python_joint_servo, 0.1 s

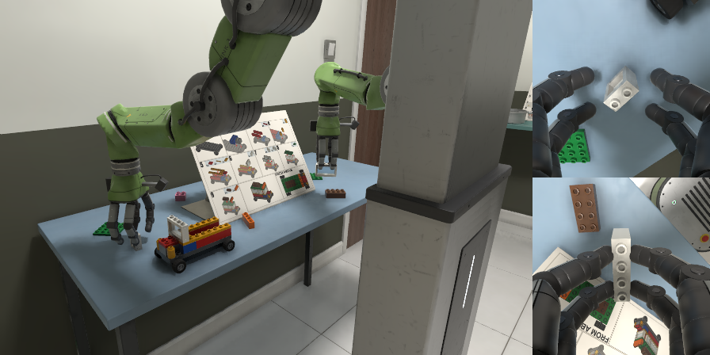R joints 21 -40 45 91 40 -119 -115, 316 -294 127, 0 -1 -100, -69 72 -1, 10, tips 19 -12 146, 18 13 146, -18 13 146, -18 -13 146. L joints 10 -6 27 64 32 -102 -29, 451 263 40, 0 0 -100, -64 77 0, 47, tips 19 32 146, 18 -31 146, -18 -32 147, -18 32 147. Torso joints 834. Base. Camera -284 539 413, 69 -66 -31, -69 -72 0
right.servo_j([0.375, -0.694, 0.794, 1.595, 0.694, -2.081, -2.003])
right.gripper.move(0.010)
right.move_thumb(0.019, -0.012, 0.146)
right.move_index(0.018, 0.013, 0.146)
right.move_middle(-0.018, 0.013, 0.146)
right.move_ring(-0.018, -0.013, 0.146)
left.servo_j([0.174, -0.105, 0.466, 1.111, 0.550, -1.775, -0.504])
left.gripper.move(0.047)
left.move_thumb(0.019, 0.032, 0.146)
left.move_index(0.018, -0.031, 0.146)
left.move_middle(-0.018, -0.032, 0.147)
left.move_ring(-0.018, 0.032, 0.147)
torso.move(0.834)
base.move(0.000, 0.000, 0.000)

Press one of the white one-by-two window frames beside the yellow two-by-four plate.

right.gripper.move(0.000)
right.move_thumb(0.019, 0.005, 0.138)
right.move_index(0.018, -0.010, 0.135)
right.move_middle(-0.018, -0.008, 0.136)
right.move_ring(-0.018, 0.007, 0.136)
left.servo_j([0.174, -0.099, 0.461, 1.107, 0.549, -1.773, -0.539])
left.move_thumb(0.019, 0.032, 0.147)
